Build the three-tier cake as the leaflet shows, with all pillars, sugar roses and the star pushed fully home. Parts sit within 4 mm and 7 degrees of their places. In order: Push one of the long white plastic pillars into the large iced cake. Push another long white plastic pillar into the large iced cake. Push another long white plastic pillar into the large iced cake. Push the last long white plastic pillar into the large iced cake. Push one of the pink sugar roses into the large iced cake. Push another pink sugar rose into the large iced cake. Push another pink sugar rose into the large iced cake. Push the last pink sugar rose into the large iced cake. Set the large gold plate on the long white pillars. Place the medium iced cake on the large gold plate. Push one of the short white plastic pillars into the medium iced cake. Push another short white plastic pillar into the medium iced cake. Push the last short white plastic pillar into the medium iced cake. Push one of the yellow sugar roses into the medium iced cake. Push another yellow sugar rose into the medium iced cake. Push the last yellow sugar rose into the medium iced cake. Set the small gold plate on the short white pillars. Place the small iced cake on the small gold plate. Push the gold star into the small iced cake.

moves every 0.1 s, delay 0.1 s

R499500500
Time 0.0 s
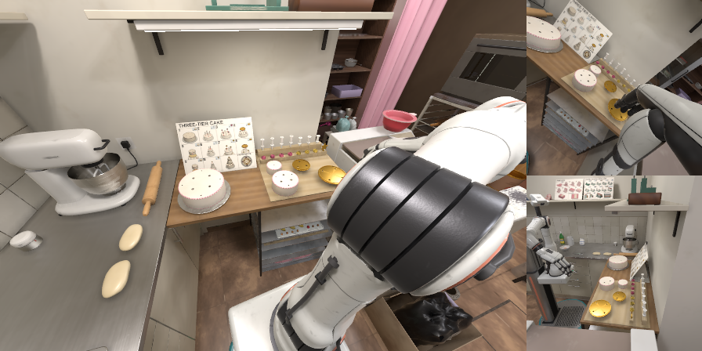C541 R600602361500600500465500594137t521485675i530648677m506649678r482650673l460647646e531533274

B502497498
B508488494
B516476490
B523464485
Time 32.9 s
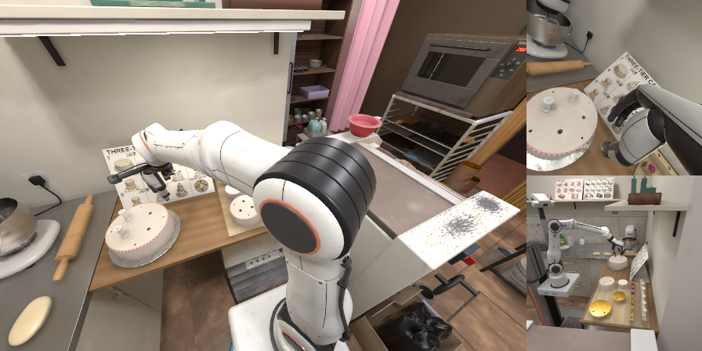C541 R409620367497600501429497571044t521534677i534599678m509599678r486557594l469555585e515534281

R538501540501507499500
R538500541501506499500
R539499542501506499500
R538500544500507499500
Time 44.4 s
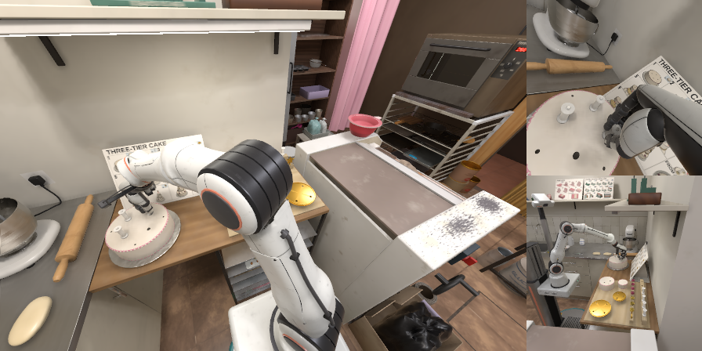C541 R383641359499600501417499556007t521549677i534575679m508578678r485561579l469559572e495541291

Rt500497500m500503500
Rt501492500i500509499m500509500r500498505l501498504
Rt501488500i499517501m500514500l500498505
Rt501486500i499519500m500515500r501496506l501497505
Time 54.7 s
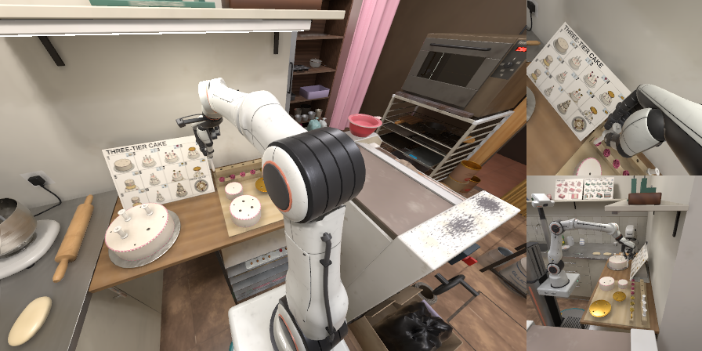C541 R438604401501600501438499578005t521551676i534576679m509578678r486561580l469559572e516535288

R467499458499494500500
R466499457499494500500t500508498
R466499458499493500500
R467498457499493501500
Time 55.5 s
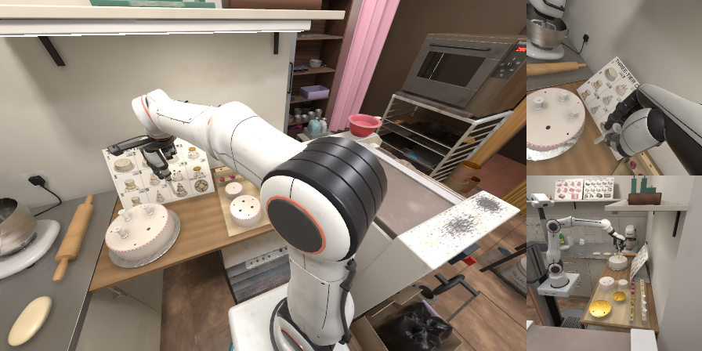C541 R408604364501600501424500565005t521551676i534576678m509578678r486561580l469559572e515534280

R470510460499493501500
R475514463499494501500
R480516469499496501500
R484518477499497501500
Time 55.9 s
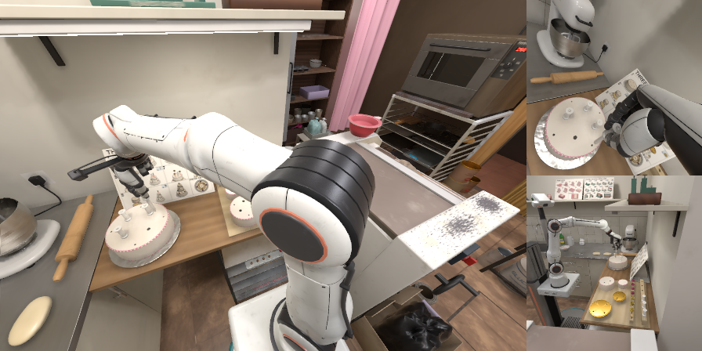C541 R395609348501600501418500558005t521551676i534576678m509578678r486561580l469559572e513534279

R490519487
R495518494
R499512499
R500508500t500505499i499496499m500497499
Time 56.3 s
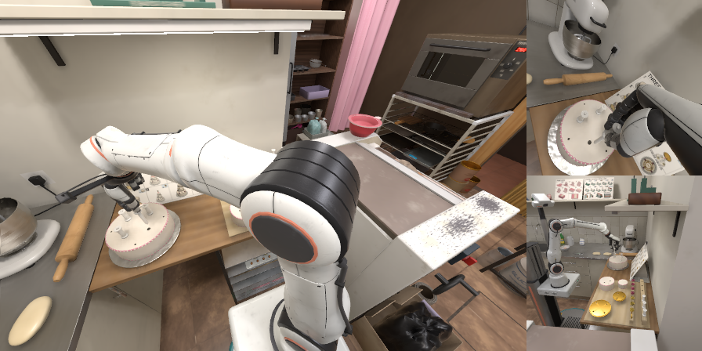C541 R391618342501600500417500556005t521551676i534576678m509578678r486561580l469559572e510534280

R501503500l500500501
Rt500506498r500500501
Rl501500501
hold
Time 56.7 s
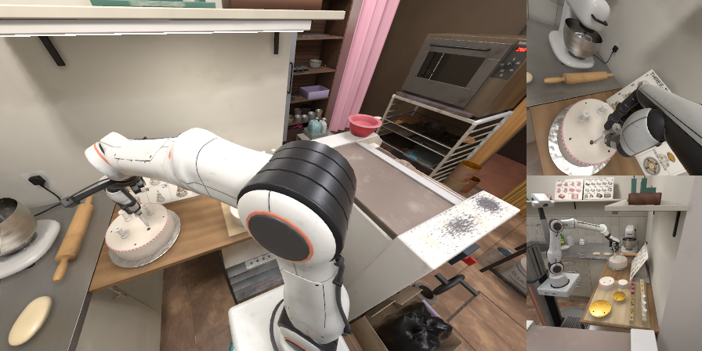C541 R390619342500600500417500556005t521551677i534576679m509578678r486561581l469559573e510534280

hold
hold
R502499501
hold
R502499501
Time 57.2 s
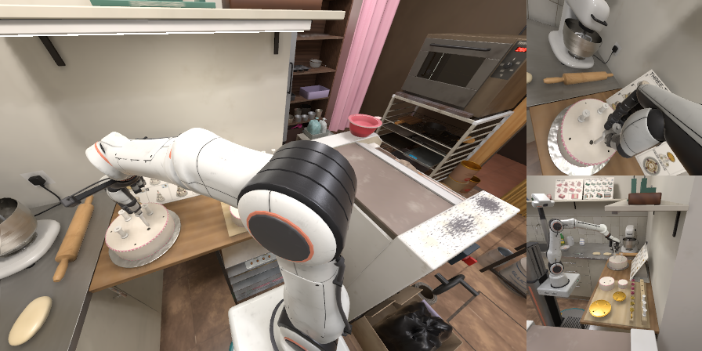C541 R391619343500600500417500556005t521551676i534576679m509578678r486561581l469559573e510534280

hold
hold
hold
R502502498501500501500
R503504496502500503500
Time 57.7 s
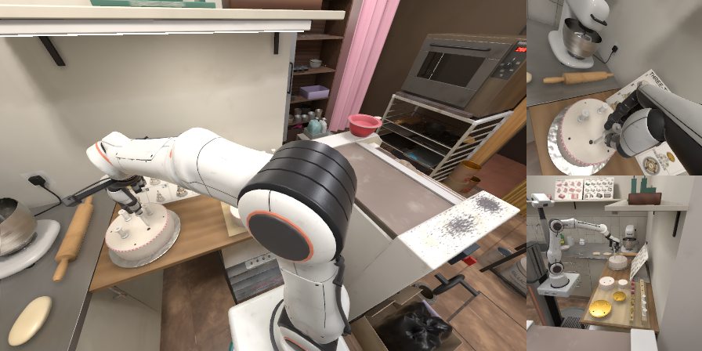C541 R391620343499600501417499556005t521551676i534576679m509578678r486561581l469559573e510534280

R504506495502500503500
R503506496502500503500
R501508498
R501510499
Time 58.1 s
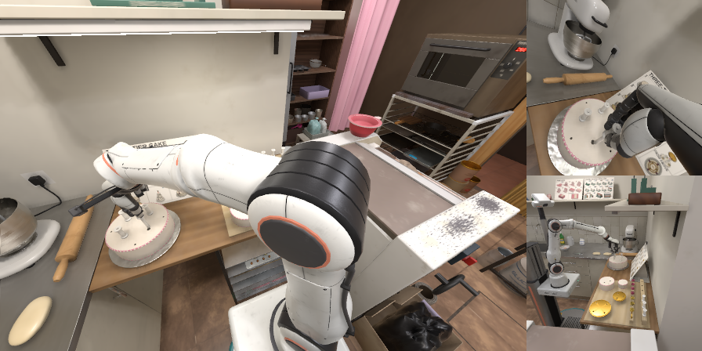C541 R391623342496600503417495556005t521551676i534576679m509578678r486561581l469559573e512534278

R501515499
R502520498
R501523498
R501524499
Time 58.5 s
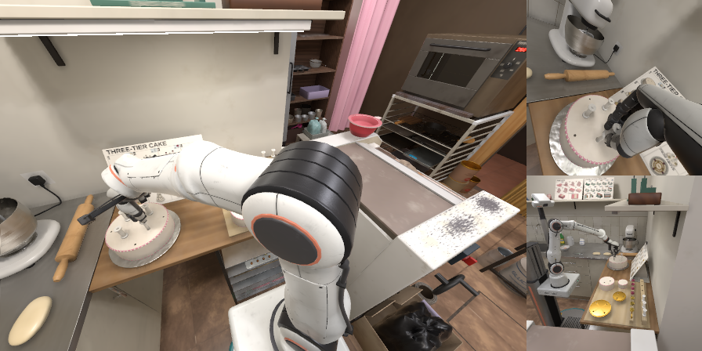C541 R391631341496600503417495556005t521551676i534576679m509578678r486561581l469559573e510534279

R501522500
R501518500
R500511500m500497498
R501506500
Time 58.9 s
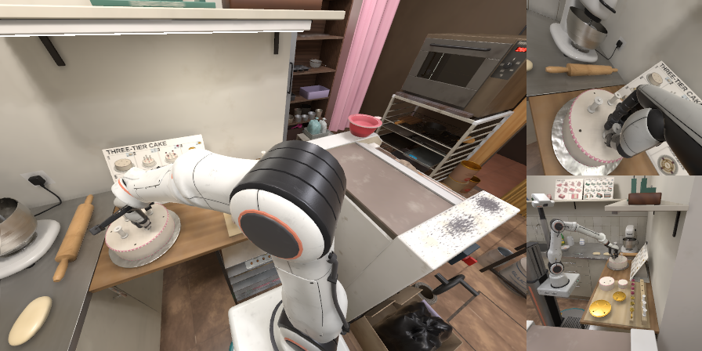C541 R391640341496600503417495556005t521551676i534576679m509578678r486561581l469559573e507535281

R501502500
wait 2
Rt500504499i499497499m500498499
Rt500501500i500499500m500499500
Rt500499500i500501500m500501500
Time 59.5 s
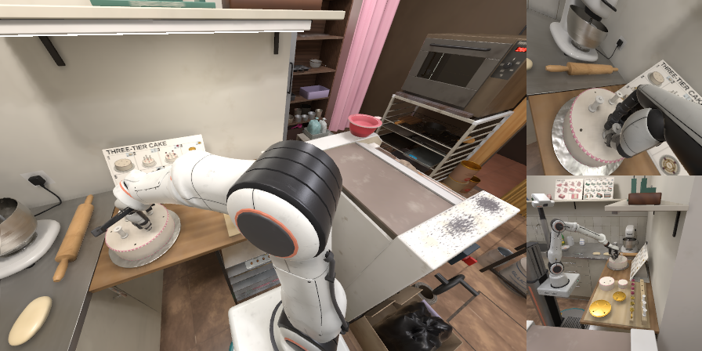C541 R391640341496600503417495556005t521551677i534576679m509578678r486561581l469559573e507535281

Rt500499500i500501500m500501500
Rt500498500i500502500m500502500
Rt500498500i500503500m500503500
Rt500495500i500507500m500506500r500499502l500499502
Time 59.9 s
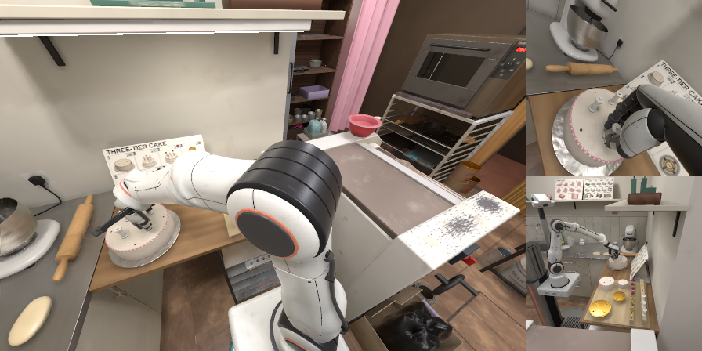C541 R391640341496600503417495556010t520548677i534578679m509580678r486561581l469559573e507535281

Rt501490500i500517501m500511500r500498506l501497504
Rt501486500i499517500m500515500r500499506l501497505
Ri500513499m500512500r499500505l501497505
Rt500495500m500507500r499501504l501498504
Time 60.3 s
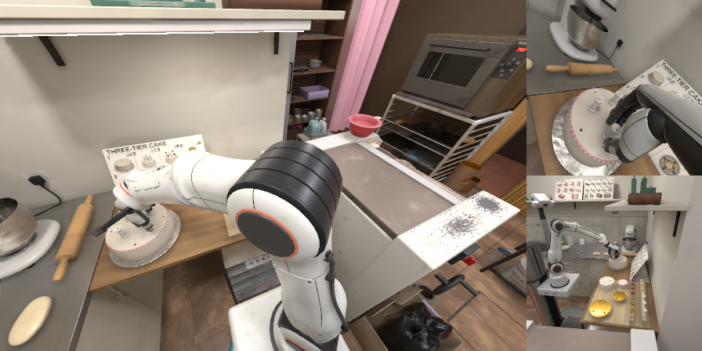C541 R391640341496600503417495556037t521536677i533595679m509594678r486559587l470556578e507535281

Rr500500503l500500502
Rr500500503l500500502
Rt500501500r500499502l500500502
Rr500499502l501500502
R501493500l501501502
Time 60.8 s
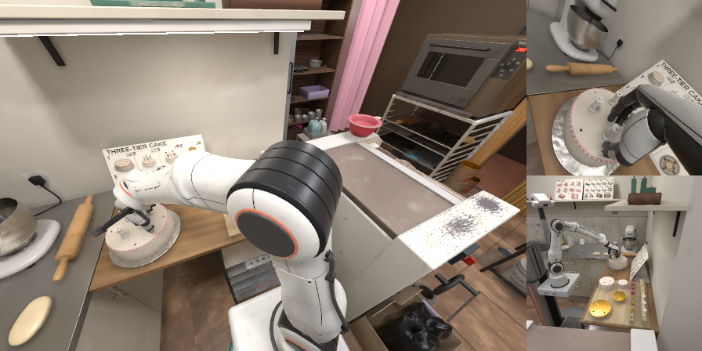C541 R391640341496600503417495556044t521534677i534599678m509599678r486559592l469554583e507535281

R500486500500500499500r500499502
R500476500499500498500
R501470500498500498500r500499501
R502471500499500498500
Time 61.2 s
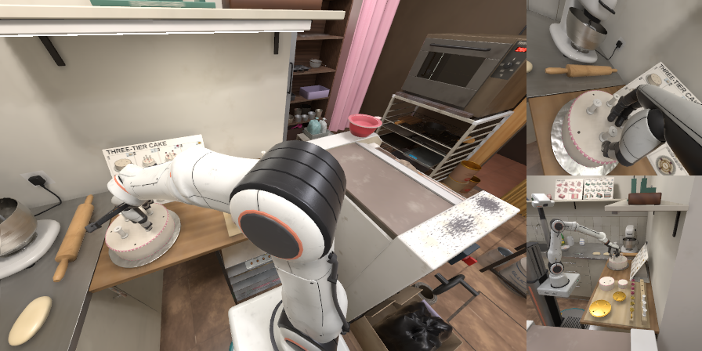C541 R390633341497600502417497556043t521534677i534599678m509599678r486558594l470555584e509535280

R501475500499500498500
R500483500
R500488500499500499500
hold
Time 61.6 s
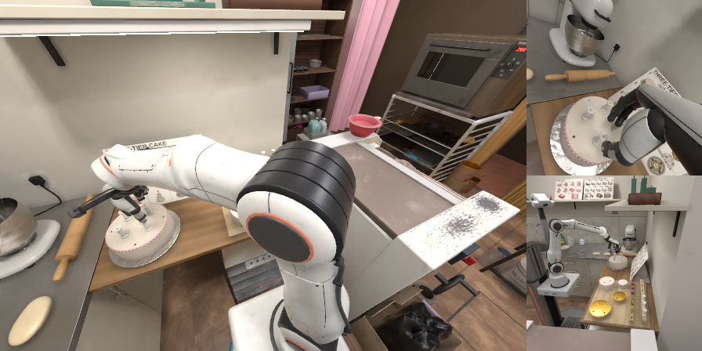C541 R390624341500600501417499556043t521534677i534599678m509599678r486557594l470555585e510534280

R501498500
hold
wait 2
Rt500495501i499508502m499495497
Rt500480502i496524503m498476481
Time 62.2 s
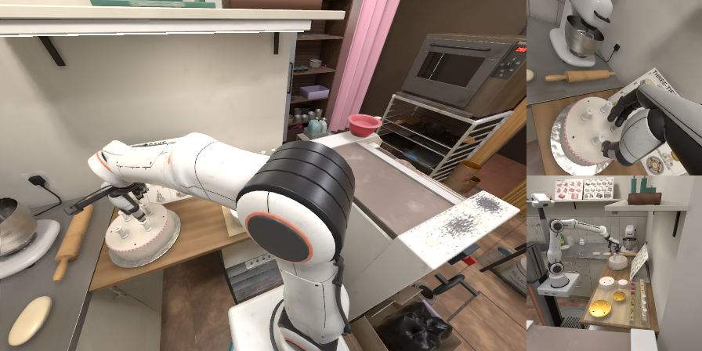C541 R390623341500600500417500556044t521534677i534599678m509599678r486557594l470555585e510535280

Rt500465501i493534501m499467457
Rt501462499i493537497m500474445
Rt501473497i492524495m502490453
Rt500484496i494512496m501497479
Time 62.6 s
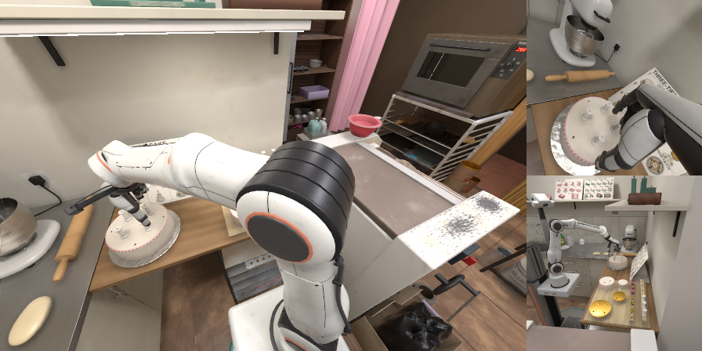C541 R390623341500600500417500556087t522494678i526642679m508563623r486557594l470555585e510535280

Rm501498491
Rt499496499i499506498m500499495
Rt500499500
hold
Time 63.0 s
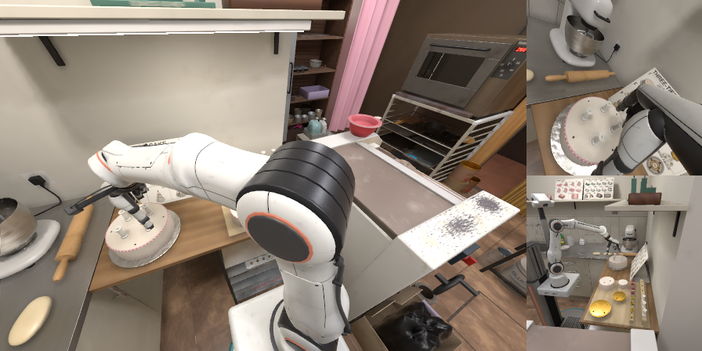C541 R390623341500600500417500556099t521483675i521645677m509562607r486557594l470555585e510535280

hold
R508499504t500509501i500494501
R515500508t500515501i500489501
R525502513500503500500t500515501i500489500
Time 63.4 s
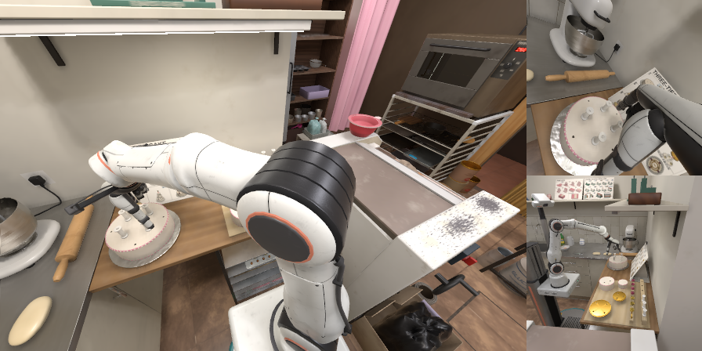C541 R392623342500600500417500556090t521490676i522640679m509562606r486557594l470555585e511534279

R533504518500506500500t500513500i500493499
R540505524500508500500t500513500i500492499
R544505528500510500500t500514500i500488500
R543505530500511500500t500513500i500488500
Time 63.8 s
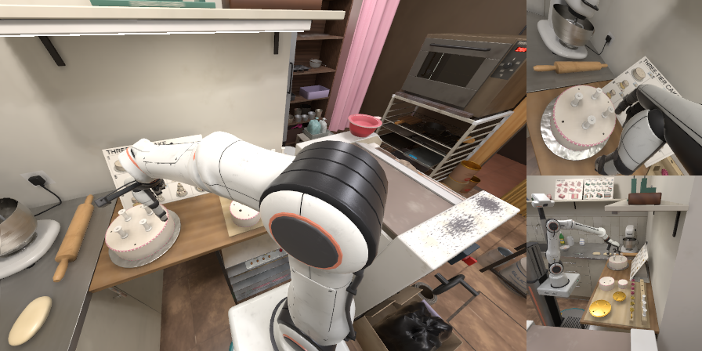C541 R407626351500600500423500564065t521509676i522628678m509562606r486557594l470555585e519533277

R540505531500510499500t500511500i500488500
R538505534501510499500t500510500i500488500
R538506537501510499500t500509500i500488500
R537506539501511499500t500509500i500488500
